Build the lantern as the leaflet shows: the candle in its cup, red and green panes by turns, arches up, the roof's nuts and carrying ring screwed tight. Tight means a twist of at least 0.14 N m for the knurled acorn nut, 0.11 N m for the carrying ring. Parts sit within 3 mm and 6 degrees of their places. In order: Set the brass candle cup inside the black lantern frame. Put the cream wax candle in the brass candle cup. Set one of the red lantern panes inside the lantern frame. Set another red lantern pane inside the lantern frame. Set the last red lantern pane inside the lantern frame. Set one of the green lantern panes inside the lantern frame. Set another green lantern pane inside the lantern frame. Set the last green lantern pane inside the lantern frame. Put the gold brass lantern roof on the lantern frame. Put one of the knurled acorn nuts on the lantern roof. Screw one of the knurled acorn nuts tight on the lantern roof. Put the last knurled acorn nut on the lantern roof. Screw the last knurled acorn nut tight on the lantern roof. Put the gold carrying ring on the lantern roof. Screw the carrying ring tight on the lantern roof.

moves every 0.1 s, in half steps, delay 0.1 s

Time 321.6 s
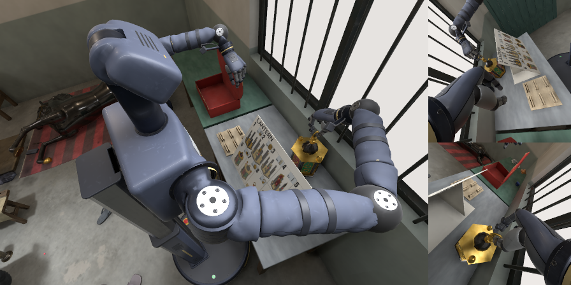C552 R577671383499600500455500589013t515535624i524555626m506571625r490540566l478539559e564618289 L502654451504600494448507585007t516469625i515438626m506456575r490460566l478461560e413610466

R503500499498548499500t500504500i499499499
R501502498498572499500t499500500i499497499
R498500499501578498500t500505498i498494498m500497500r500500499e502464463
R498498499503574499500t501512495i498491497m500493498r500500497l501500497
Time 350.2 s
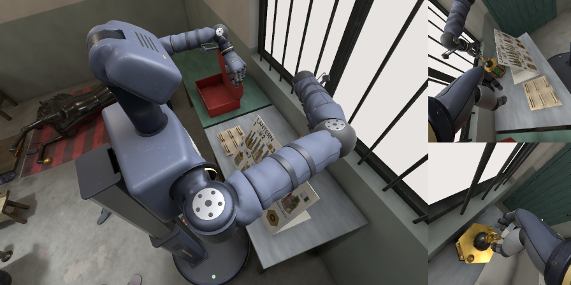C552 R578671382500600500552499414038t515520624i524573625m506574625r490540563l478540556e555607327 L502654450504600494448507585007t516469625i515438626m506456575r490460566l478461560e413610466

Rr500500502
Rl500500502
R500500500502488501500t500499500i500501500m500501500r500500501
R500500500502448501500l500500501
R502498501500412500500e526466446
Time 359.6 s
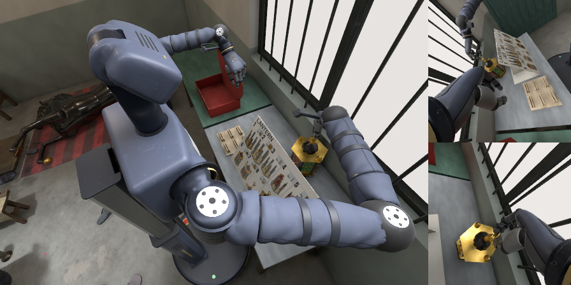C552 R578671383500600500546500589017t512530624i524556625m506568626r490540566l479539560e564616280 L502654450504600494448507585007t516469625i515438626m506456575r490460566l478461560e413610466

Ri499495500
Rt503508499i499498499m500497499l500500499
Rt503508498r500500498l500500498
Rt503508498i499498498m500496499r500500497
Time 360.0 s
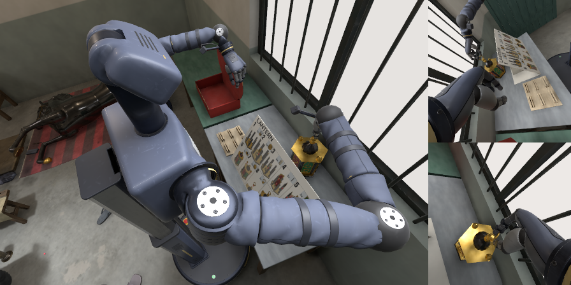C552 R578671382500600500552500585013t512531624i524553625m506565625r490540566l479539559e564619281 L502654450504600494449507585007t516469625i515438626m506456575r490460566l478461560e413610466

Ri499498499l500500498
Rt504505499i499500500m500499500
R499500502500496500500t503497500i501508501m500504500r500500501l501500500
R499500502500494500500t503490501i502516501m500509501r500500502l500500502
R499502502500496500500t503488501i502519501m500510501l500500502
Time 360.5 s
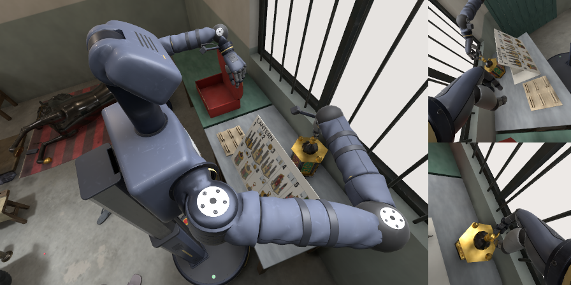C552 R578671382500600500551500586013t512532624i523555625m506564625r490540563l479539557e564619281 L502654450504600494449507585007t516469625i515438626m506456575r490460566l478461560e413610466

Rt502488501i499514500m500509501r500500502l500500502
R500500500t501494500m500504500
Rt500498500m500501500
hold
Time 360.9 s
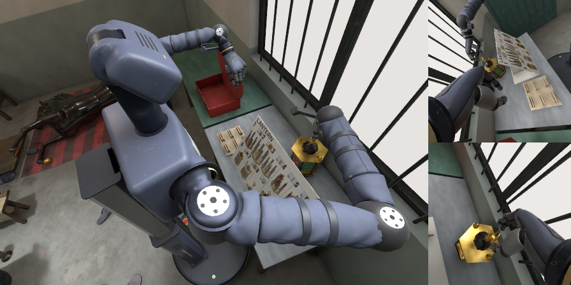C552 R578672383500600500550500587041t515519625i524574626m506575625r490540566l478539559e564619281 L502654451504600494448507585007t516469625i515438626m506456575r490460566l478461560e413610466

Rt500501500
hold
R503500499
hold
hold
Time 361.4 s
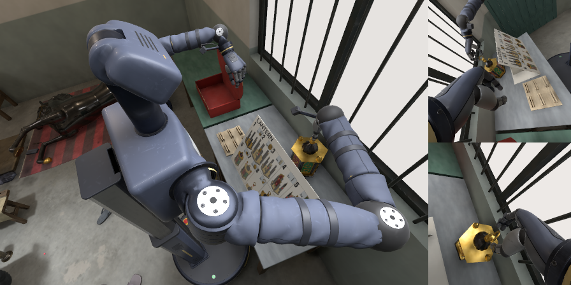C552 R578672383500600500550500587040t515519624i523575626m506575625r490540566l478539560e564619281 L502654450504600494448507585007t516469625i515438626m506456575r490460566l478461560e413610466

hold
R500500500500468500500e502486496
R500500500500436500500
R503496499500424500500
R501500498502422501500
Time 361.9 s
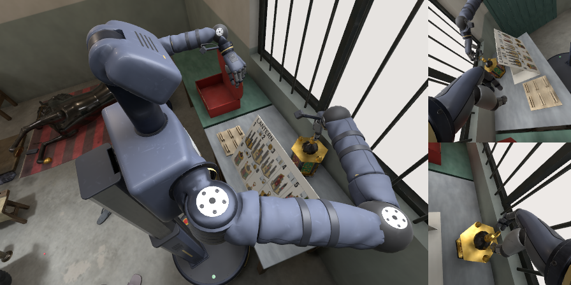C552 R578672383500600499529501596040t515519624i523575626m506575625r490540566l478539560e564617280 L502654450504600494448507585007t516469625i515438626m506456575r490460566l478461560e413610466

R500500500502422501500
R499500502500416500500
R499500502500406500500
R499500502502414501500
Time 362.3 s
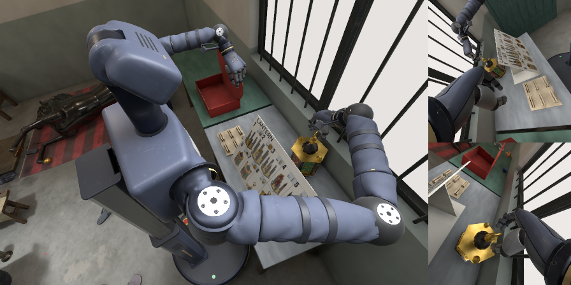C552 R578672382500600499472501596040t515519624i523575626m506575625r490540566l478539560e564621285 L502654450504600494448507585007t516469625i515438626m506456575r490460566l478461560e413610466

R497500501502452501500
R498498499500484500500
hold
R501498498t500505500i500494500m500495500
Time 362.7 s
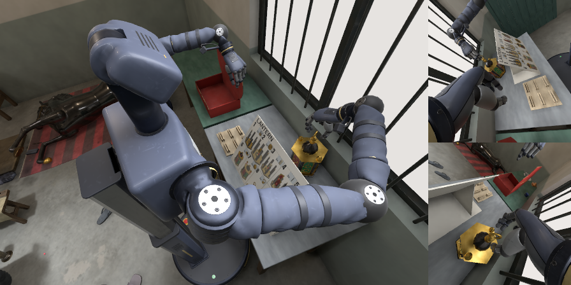C552 R578672383499600500437499577040t515519624i523575626m506575625r490540566l478539560e563623295 L502654451504600494448507585007t516469625i515438626m506456575r490460566l478461560e413610466

hold
Rt500505500i500494500m500495500
Rt500504500i500494500m500495500
Rt500504500i500494500m500495500
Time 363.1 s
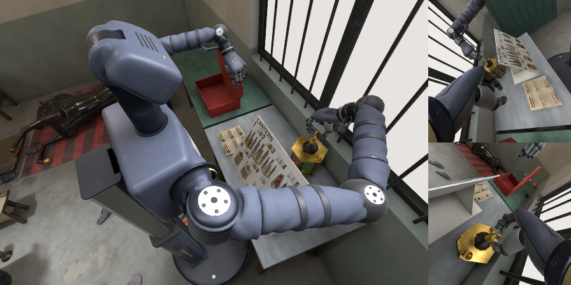C552 R578671383500600500437500577030t515524624i523569626m506570625r490540566l478539560e563623295 L502654450504600494448507585007t516469625i515438626m506456575r490460566l478461560e413610466

Rt500504500i500494500m500495500
Rt500505500i500494500m500495500
Rt500505500i500494500m500495500
Rt500505500i500493500m500495500
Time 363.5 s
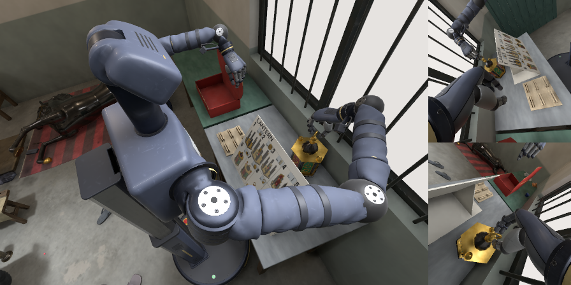C552 R578671383500600500437500577019t515529625i524561626m506563626r490540566l478539560e563623295 L502654450504600494448507585007t516469625i515438626m506456575r490460566l478461560e413610466

Rt500505500i500493500m500494500
Rt500505500i500493500m500494500
Rt499505500i500498499m500499499
Rt499505500
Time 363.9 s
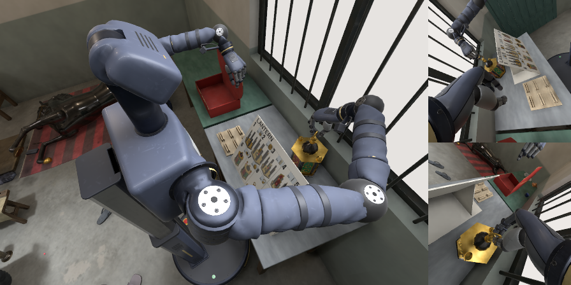C552 R578671383500600500437500577006t516535625i524555627m506558626r490540566l478539560e563623295 L502654450504600494448507585007t516469625i515438626m506456575r490460566l478461560e413610466

Rt500505500m500501499
R501500498500514500500t500503499i499496499m500498499
R501500498498546499500t502513495i498490497m500492497r500501498l501500498
R501500498498574499500t503522489i496485494m499487494r500500497
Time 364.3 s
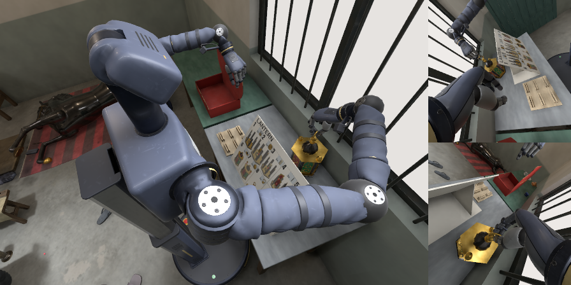C552 R578672383500600500437500578003t515539625i524555626m506559625r490540566l478539560e563623294 L502654450504600494448507585007t516469625i515438626m506456575r490460566l478461560e413610466

R502498496501584498500t504527486i496485493m499484492r500500497l501500497
R502498496503586499500t505527487i497487494m498483491r500500497
R504496497503584499500t506526488m498482491r500500497l501500498
R504494497500574500500t508525488i498489495r500500497l500500498e500494482
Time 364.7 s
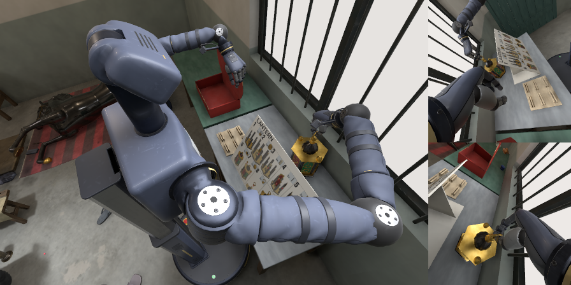C552 R577672383500600499492501600000t512541623i522550625m508560625r490540562l479539557e564621282 L502654451504600494448507585007t516469625i515438626m506456575r490460566l478461560e413610466

R504496497500544500500i498490496r500500497l500500498
Rt509526488i498491496m494481490l500500498
R504494497501504498500t511526488m494480490r500501497l500501498
hold
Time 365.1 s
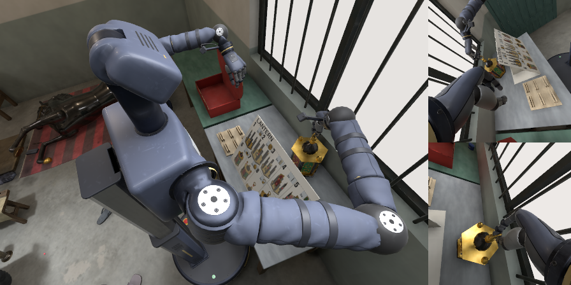C552 R578672383500600500525500597000t511541623i524548624m511560626r490540559l479539554e563621279 L502654451504600494448507585007t516469625i515438626m506456575r490460566l478461560e413610466

Ri497493497m494479489l500501498
hold
Rt509519493i498495498m495483492r500501499
R504496497498498499500t503506498i500498499m499495498r500501500l500500501
R504496497498494499500t500499500i501501500m501500500r500500501
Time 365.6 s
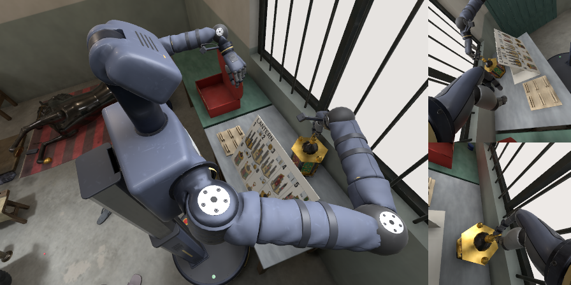C552 R578672383500600501526499597000t511541623i522548624m510560626r490541557l478541551e563621279 L502654451504600494448507585007t516469625i515438626m506456575r490460566l478461560e413610466

Rt500499500i501502500m501502500
Rt500497500i501503500m501503500r500499500
Rt501496499i500505499m500503499
Rt502487500i500517500m500510498r500499504l501498503
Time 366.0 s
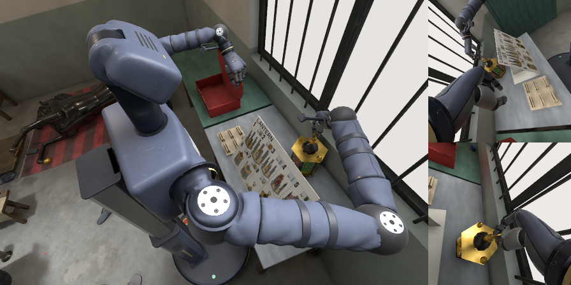C552 R578671383500600500523500597004t511538624i524552625m511564626r490541558l478541553e563620279 L502654450504600494449507585007t516469625i515438626m506456575r490460566l478461560e413610466

Rt503483501i501522500m498516499
R498500499i500518501m497510500l501498503
R497500501i500508500m496502500r500500502l500500502
Rt501497500m497497500r500500502l500500502
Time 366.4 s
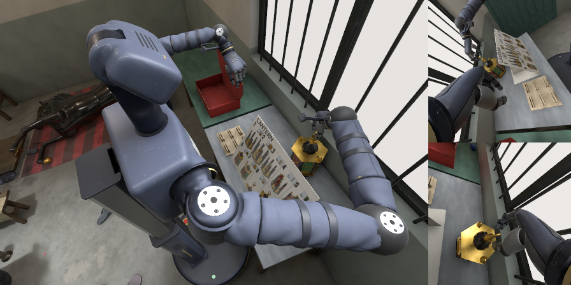C552 R578671383500600500523500597038t514522624i525573625m509578625r490540561l479539556e563620279 L502654450504600494449507585007t516469625i515438626m506456575r490460566l478461560e413610466

Rr500500502
Rt501499500r500500502l500500502
Rr500500502
hold
R498500499499480502500i500500501r500500502l500500501
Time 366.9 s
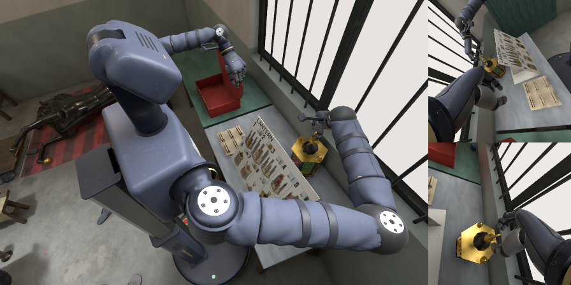C552 R578671383500600500523500597040t515520624i524574625m506575625r490540564l478539559e563620279 L502654450504600494448507585007t516469625i515438626m506456575r490460566l478461560e413610466

R498500499499450502500
R500500500500432500500
R499500502500426500500
R499498502500442500500
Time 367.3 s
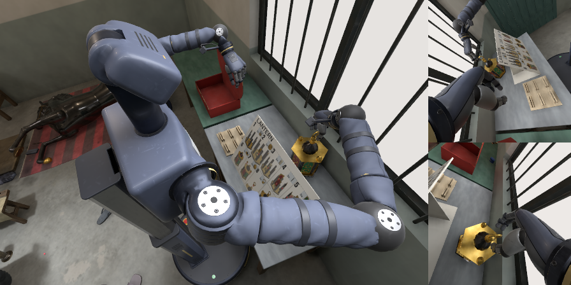C552 R577671383500600500493500600040t515520624i524574626m506575625r490540566l478539559e563622282 L502654450504600494448507585007t516469625i515438626m506456575r490460566l478461560e413610466

R499498502502472501500
hold
Rt500501500i500498500
Rt500505500i500494500m500495500
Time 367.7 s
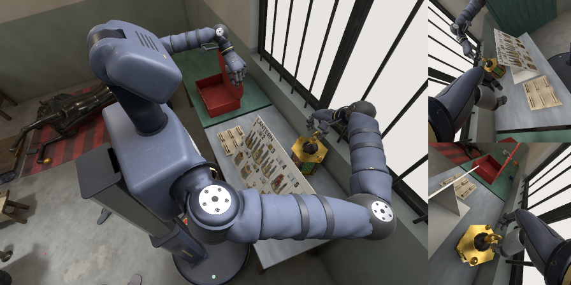C552 R577671383499600500468500595040t515520624i524574626m506575625r490540566l478539559e563623286 L502654451504600494448507585007t516469625i515438626m506456575r490460566l478461560e413610466

Ri500494500
Rt500505500i500493500m500495500
Rt500504500i500493500m500495500
Rt500504500i500493499m500495500
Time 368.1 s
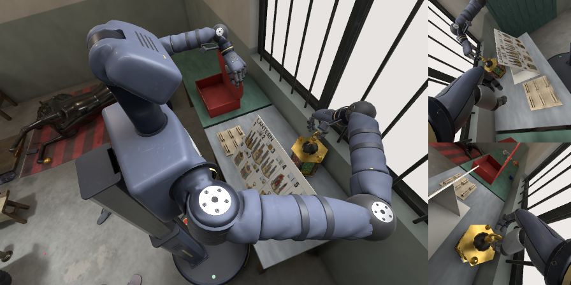C552 R577671383499600500468500595029t515524624i524568626m506570625r490540566l478539559e563623286 L502654450504600494448507585007t516469625i515438626m506456575r490460566l478461560e413610466

Rt500504500i499493499m500495500
Rt500504500i499494500m500495500
Rt500504500i500496500m500495500
Rt500504500i500495500m500495500
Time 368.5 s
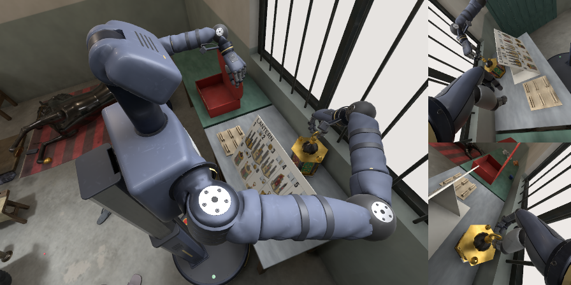C552 R577671383499600500468500595017t515529624i524559625m506563625r490540566l478539559e563623286 L502654450504600494448507585007t516469625i515438626m506456575r490460566l478461560e413610466

Rt500505500i500495500m500495500
Rt500505500i500495500m500495500
Rt500505500i500495500m500495500
Rt500505500i500499500m500495500
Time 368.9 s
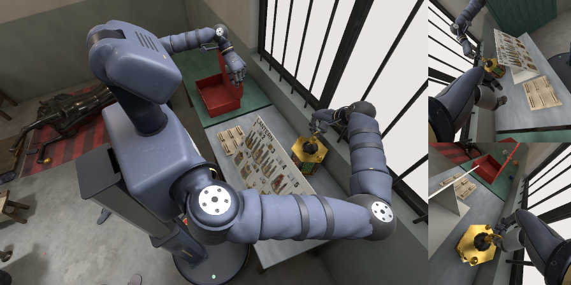C552 R577671383499600500468500595006t515534624i524554626m506557625r490540566l478539559e563623286 L502654450504600494448507585007t516469625i515438626m506456575r490460566l478461560e413610466

Rt500502500i500498500m500499500
R501500498498522499500t501512496i498493497m499495497r500501498l501501499
R501500498498556499500t502522490i496487494m499490493r500500497l501501497
R501500498501576498500t504529486i496485492m499485491
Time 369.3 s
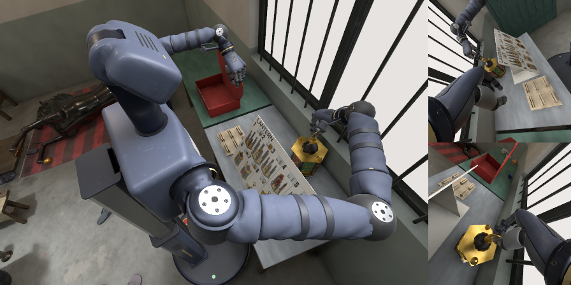C552 R577671383500600500474500596002t515537625i524552626m506556626r490540566l479539559e563623285 L502654451504600494448507585007t516469625i515438626m506456575r490460566l478461560e413610466

R502498496501580498500i497487494r500500497l501500497e499494473
R501498498500582500500i497490495m497483491r500500497
R501496498500586500500t509525488i495492496l500500498
R505494498501570498500t513524489i496494497m496483491r500500497l500500498
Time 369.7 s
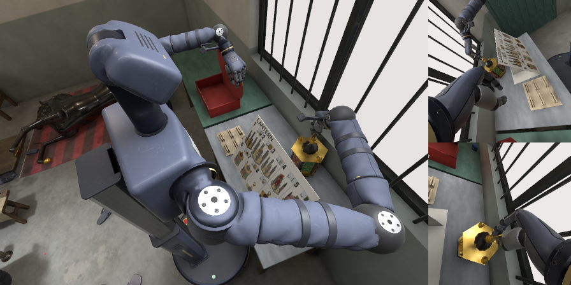C552 R577672383499600499529501596000t508541622i524546623m509558626r491540562l479539556e563622280 L502654450504600494448507585007t516469625i515438626m506456575r490460566l478461560e413610466

R507494499501536498500t515522491i498496498m502483491l500500498
Rr499500497l500501498
hold
R499492502501502498500
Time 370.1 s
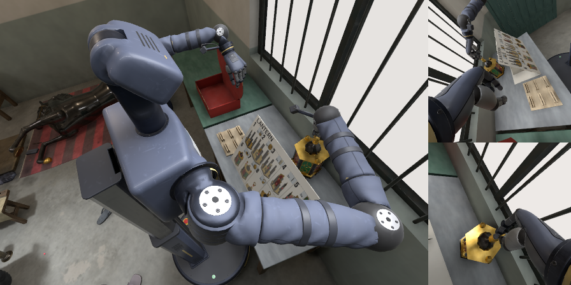C552 R578672382499600500557500582000t502544620i521541621m505556625r490540559l479540553e563622281 L502654450504600494449507585007t516469625i515438626m506456575r490460566l478461560e413610466

Rr500501499l500501499
hold
R501492503499496497500t514516494i500499500m499489494r500501500
R500494504499492497500t511501499i502512503m500501497r500500503l501499502
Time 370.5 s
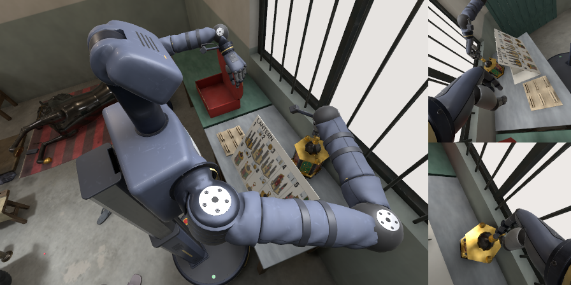C552 R578672382499600500558500581000t502544620i521541621m506555625r490540557l478541552e563623281 L502654450504600494449507585007t516469625i515438626m506456575r490460566l478461560e413610466

Rt507483503i504528506m501514500r500502505l501498505
R501494503500496500500t506477503i503531505m501517500r500500507l500499504
Rt509477503i500519501m500517500
Rt508487501i500510499m500508500r500499503l500500502
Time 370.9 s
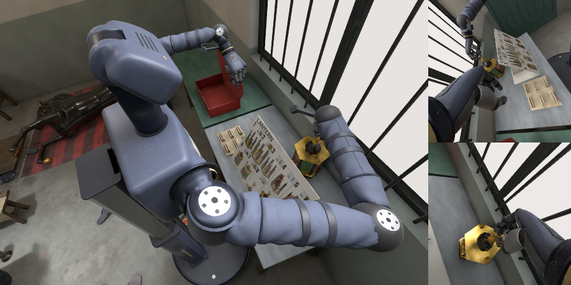C552 R578671383500600500555500583021t508530623i524565626m506567625r490541562l479540556e563622281 L502654450504600494448507585007t516469625i515438626m506456575r490460566l478461560e413610466

Rt506496500r500500502
Rt502501500m500499500r500500501l500500502
Ri500501500l500500502
R499502497
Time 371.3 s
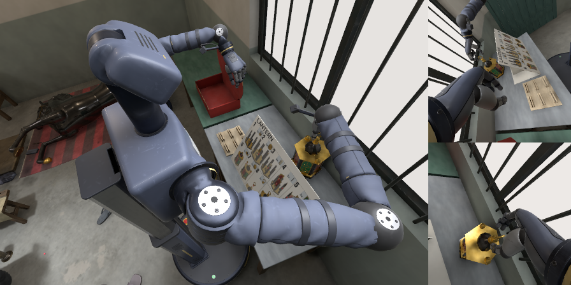C552 R578671383500600500555500584041t515518624i524574625m506575625r490541566l478540558e563622281 L502654450504600494448507585007t516469625i515438626m506456575r490460566l478461560e413610466

hold
hold
R501500498
hold
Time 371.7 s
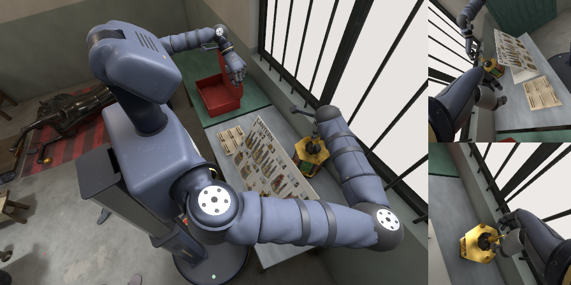C552 R578672383500600500555500584040t515519624i524575625m506574625r490541566l478540559e563622281 L502654450504600494448507585007t516469625i515438626m506456575r490460566l478461560e413610466

R500496500
R500482500
R500462500
R501440494
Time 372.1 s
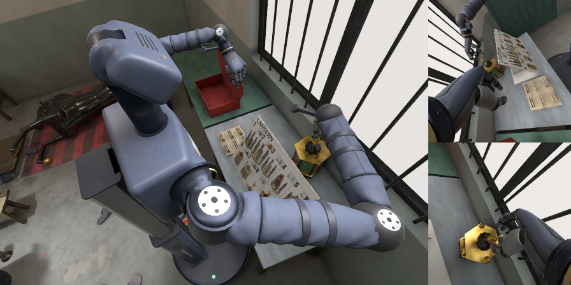C552 R578669382500600500555500584040t515519624i524575625m506574625r490541566l478540559e563622281 L502654450504600494448507585007t516469625i515438626m506456575r490460566l478461560e413610466

R501426485500498500500
R503428457500496500500
R504440427500494500500
R505458401500492500500
